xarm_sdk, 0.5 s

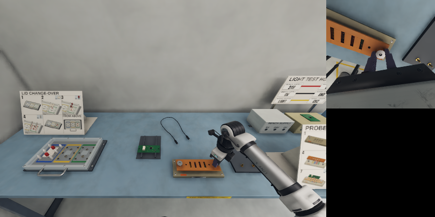R 582 -259 61, 0 0 -100, 60 -80 0, 24. Base. Camera 258 2 610, 82 2 -57, 2 -100 0
arm.set_servo_cartesian([581.5, -259.5, 61.2, -179.9, 0.2, 37.0])
arm.set_gripper_position(188)
base.move(0.0, 0.0, 0.0)

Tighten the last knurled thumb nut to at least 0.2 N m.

arm.set_servo_cartesian([581.6, -259.5, 61.2, -179.9, 0.2, 36.9])
arm.set_gripper_position(303)
